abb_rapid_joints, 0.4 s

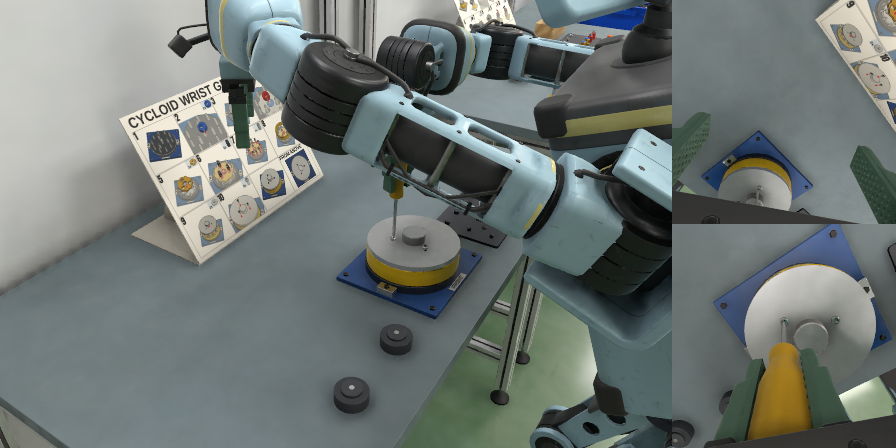R joints 112 7 -79 96 -89 100 -72, 419 39 188, 1 0 -100, -32 -95 -1, 27. L joints 134 19 -100 54 -72 100 71, 618 188 302, 0 0 -100, 60 -80 0, 110. Torso joints 446. Base. Camera 12 855 688, 46 -70 -54, -84 -54 0
T_ROB_R: MoveAbsJ [112.3,7.1,-79.5,96.4,-88.9,100.3,-71.8], vmax, fine, tool0;
T_ROB_R: g_MoveTo 26.8;
T_ROB_L: MoveAbsJ [133.8,19.4,-100.1,53.9,-71.6,99.8,71.1], vmax, fine, tool0;
T_ROB_L: g_MoveTo 109.5;
Set_torso [446.2];
Set_base [0.0,0.0,0.0];

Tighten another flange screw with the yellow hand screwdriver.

T_ROB_R: MoveAbsJ [111.9,6.8,-79.1,95.7,-88.9,100.8,-116.5], vmax, fine, tool0;
T_ROB_R: g_MoveTo 0.3;
Set_base [-0.2,-0.1,0.0];
